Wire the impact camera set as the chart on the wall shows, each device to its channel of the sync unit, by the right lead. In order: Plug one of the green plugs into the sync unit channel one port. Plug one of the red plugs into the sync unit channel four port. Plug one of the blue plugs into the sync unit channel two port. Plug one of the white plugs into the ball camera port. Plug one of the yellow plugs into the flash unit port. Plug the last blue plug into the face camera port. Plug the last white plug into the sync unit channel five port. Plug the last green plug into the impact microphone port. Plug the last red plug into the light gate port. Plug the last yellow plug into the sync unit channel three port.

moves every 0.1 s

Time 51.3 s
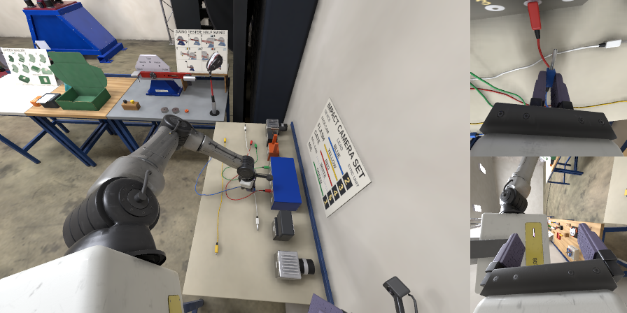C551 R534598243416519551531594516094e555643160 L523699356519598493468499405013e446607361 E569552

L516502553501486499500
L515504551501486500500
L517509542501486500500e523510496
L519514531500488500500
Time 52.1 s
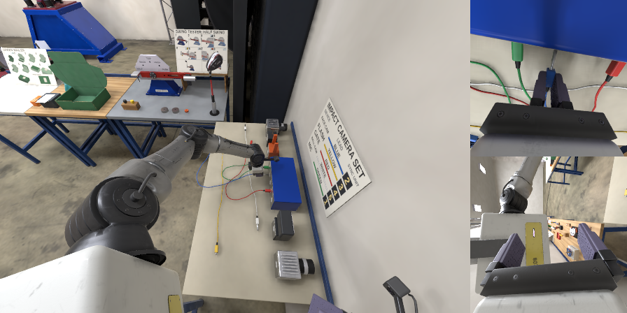C551 R534598243416519551531594516094e555643160 L536705380521598499493500400013e462615357 E569552

hold
hold
hold
L503501499499499500500
L505501499
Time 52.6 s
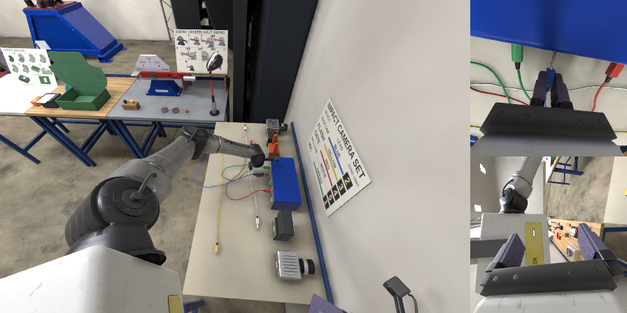C551 R534598243416519551531594516094e555643160 L537705379521598498494499400013e462615357 E569552

L507501499
L507500500
L507500500
L506500499
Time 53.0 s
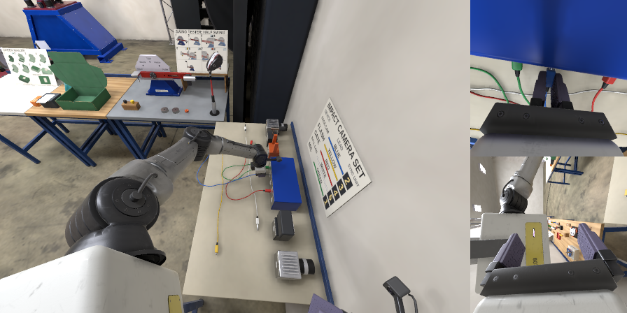C551 R534598243416519551531594516094e555643160 L539705379521598498494499400013e465616356 E569552

L504500499
hold
hold
L506500499
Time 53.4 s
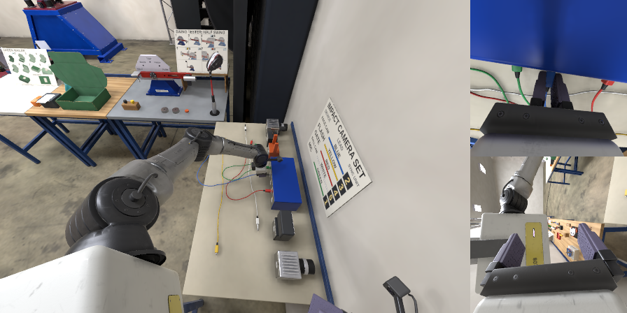C551 R534598243416519551531594516094e555643160 L540705379521598498494499400013e466616356 E569552

L511500499500500500500
L514500499
L514500499
L516500499
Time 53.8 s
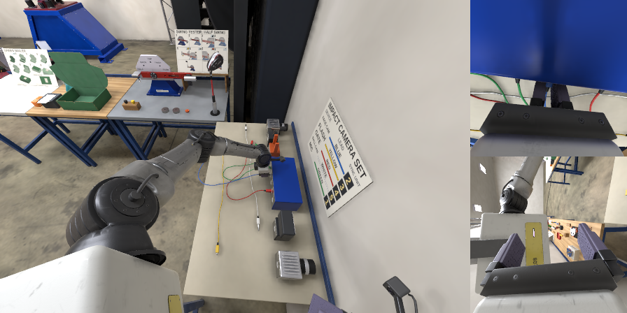C551 R534598243416518551530594516094e555643160 L543705379520598498494499400013e469617355 E569552

L519500499
L515500499
hold
hold
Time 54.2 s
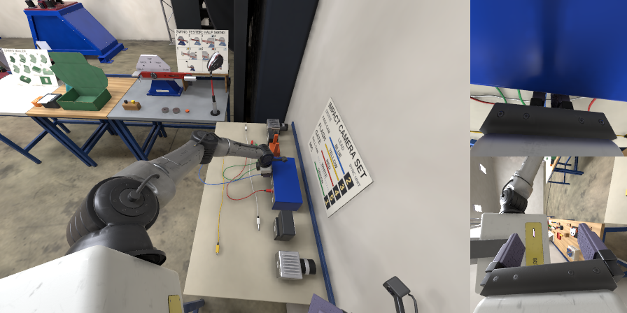C551 R534598243416518551530594516094e555643160 L545705379520598498494499400013e472618354 E569552

hold
L504500500
L499500500
L498500500
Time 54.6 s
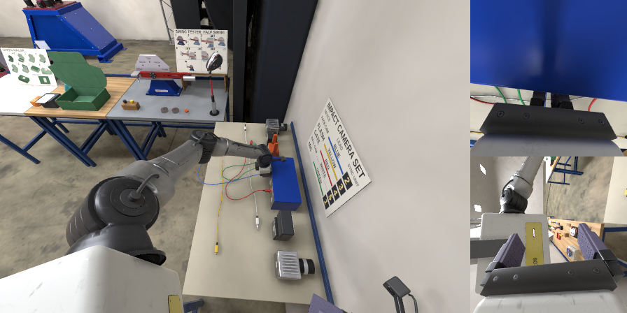C551 R534598243416519551531594516094e555643160 L544705379520598498494499400013e470618354 E569552

hold
hold
L500500499500500500521
L501500500
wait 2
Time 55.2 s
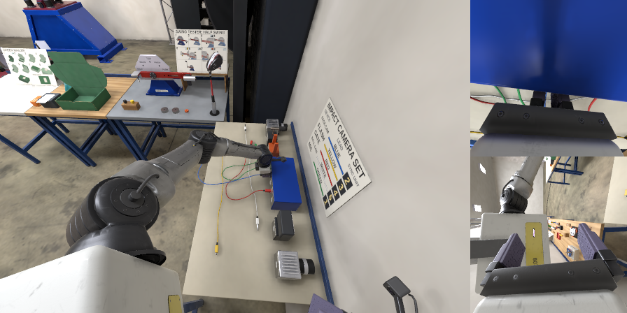C551 R534598243416519551531594516094e555643160 L545705379521598498494500400013e470618354 E569552

L500500500
hold
hold
hold
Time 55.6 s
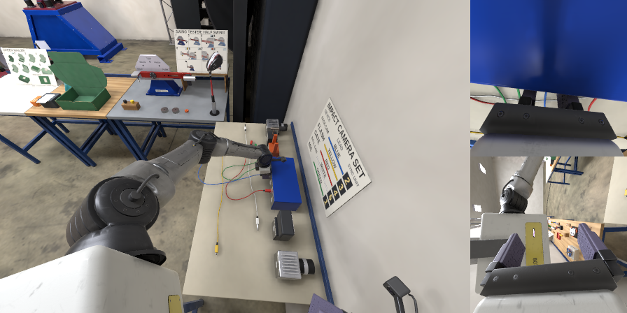C551 R534598243416519551531594516094e555643160 L545705379521598498494499400034e470618354 E569552

L494488500500504500500
L488476499500509500500
L485473494500513500500
L487478485500516500500
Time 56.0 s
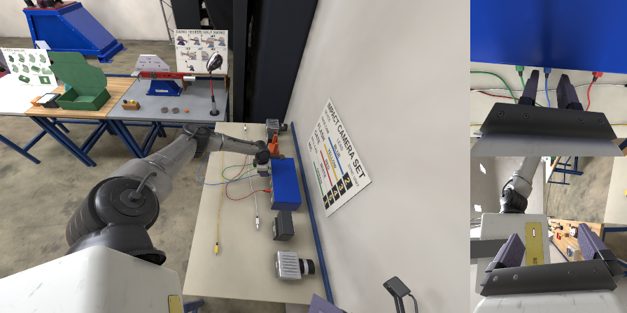C551 R534598243416519551531594516094e555643160 L541697378520598496483500401034e463612358 E569552

L491488477500518500500
L494496473500518500500
L496499471499518500500e496495502
L496500470499518500500
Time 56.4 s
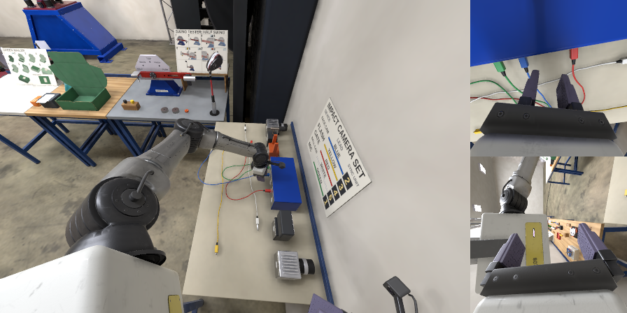C551 R534598243416519551531594516094e555643160 L537694367519598491457500410034e458609360 E569552

L496499471500518500500
L494500471500518500500
L495500471500518500500
L495501471500518500500
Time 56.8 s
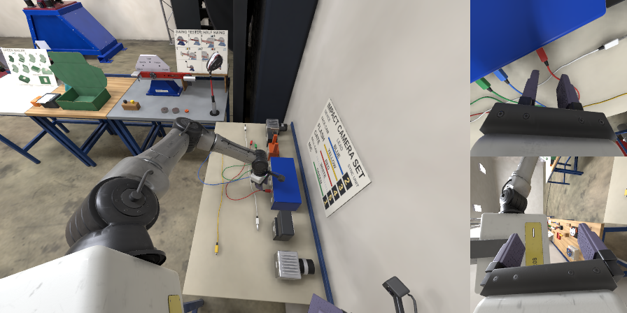C551 R534598243416519551531594516094e555643160 L535694354516598487434500424034e457609360 E569552

L495502471499517500500
L495502471499517501500
L495502471500518500500
L496502471500518500500
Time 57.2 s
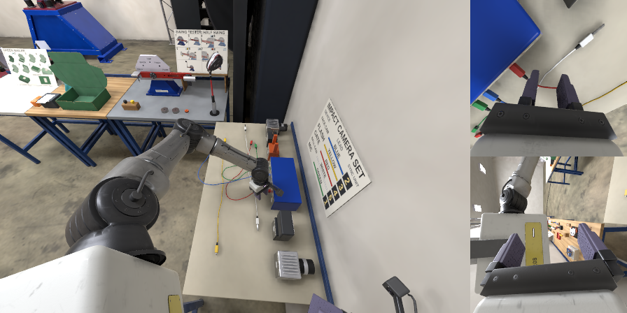C551 R534598243416519551531594516094e555643160 L533695342512598483417500444034e457610360 E569552

L495503472500518500500
L495503472500518500500
L494503471500518500500
L495503471500518500500
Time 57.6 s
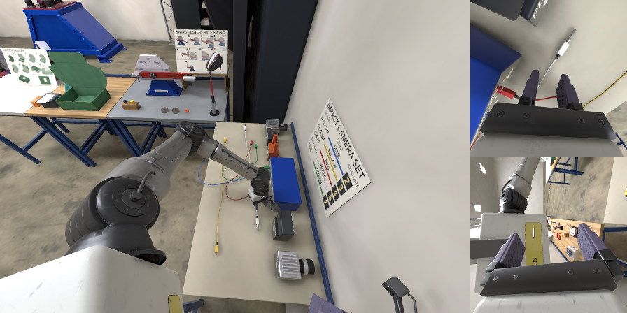C551 R534598243416519551531594516094e555643160 L531696329506598481405500469034e459612359 E569552

L496504473500517500500
L496506477500516500500
L497509484499513501500
L498511493500509501500
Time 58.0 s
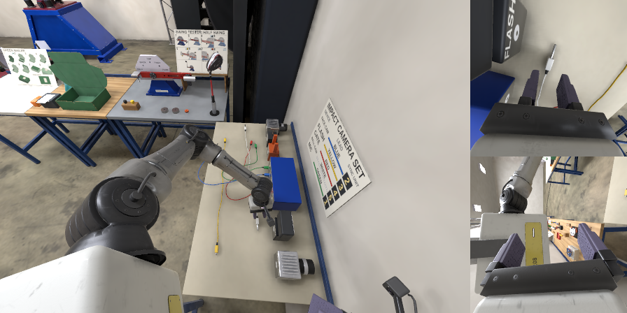C551 R534598243416519551531594516094e555643160 L529699319501598479400500492034e462615357 E569552

L499507499500505500500
hold
L500500500
hold
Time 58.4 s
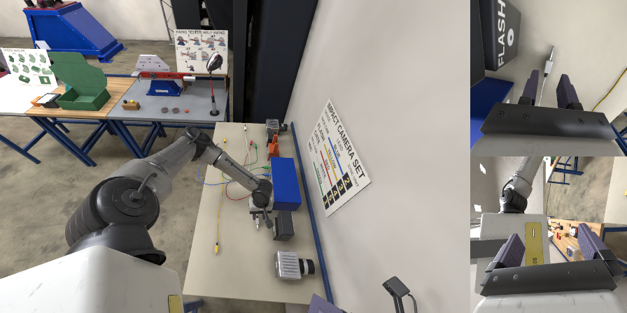C551 R534598243416519551531594516094e555643160 L529701319500598479400500496034e463616356 E569552

L500502500
L500511501500503500500e505503498
L500521501500505500500e509507495
L501525500500505500500
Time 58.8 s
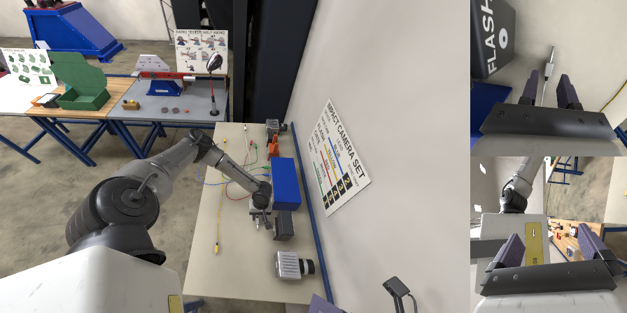C551 R534598243416519551531594516094e555643160 L529707319499598479400500501034e464618355 E569552

L501524500500504500500
L500520501500503500500
L500516500
L500509500
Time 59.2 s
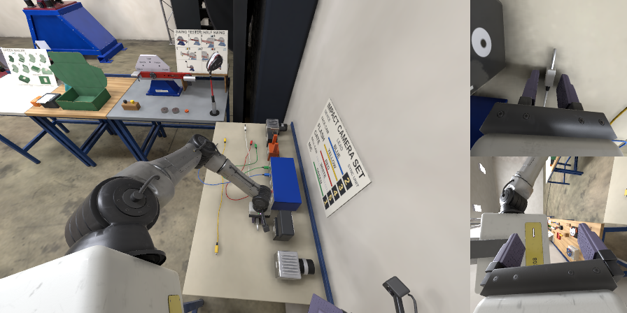C551 R534598243416519551531594516094e555643160 L529715319498598479400499505034e467622352 E569552

hold
hold
L500500500500500500466
L500500500
hold
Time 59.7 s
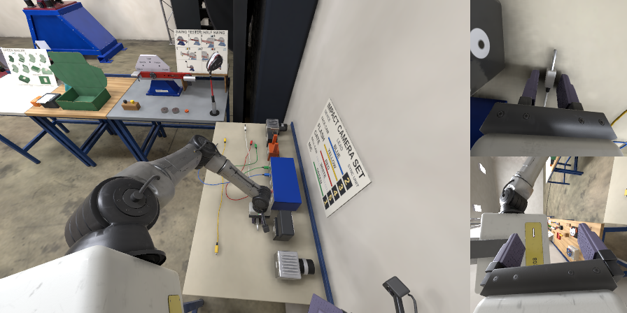C551 R534598243416519551531594516094e555643160 L529715319498598479400499505034e467622352 E569552

hold
hold
hold
hold
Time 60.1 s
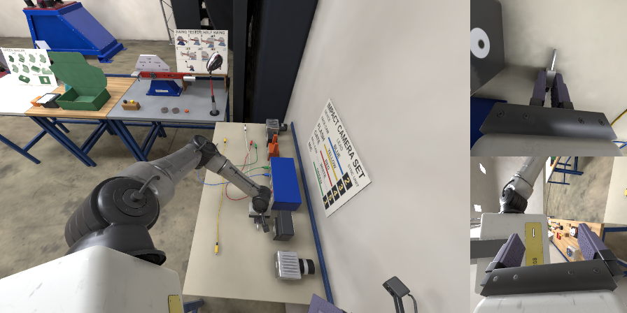C551 R534598243416519551531594516094e555643160 L529715319498598479400499505013e467622352 E569552

hold
hold
hold
L499486500500495500500
L498473499500490500500
